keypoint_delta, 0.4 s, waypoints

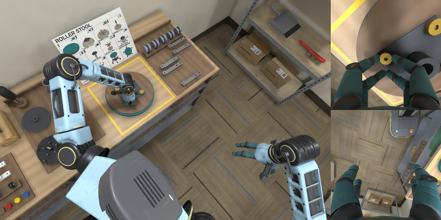R 385 673 72, 0 100 0, -86 0 51, 112, tips 19 -66 131, 19 66 131, -19 66 131, -19 -66 131. L -116 1013 433, 0 100 0, -9 0 100, 20, tips 19 18 130, 19 -18 131, -19 -7 127, -19 7 127. Base. Camera 1861, 8 93 35, 100 -9 0

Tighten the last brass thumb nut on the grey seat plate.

R500500500500500500500500500 L498499491515501482486501517t500490497i500515494m500503499r500497499
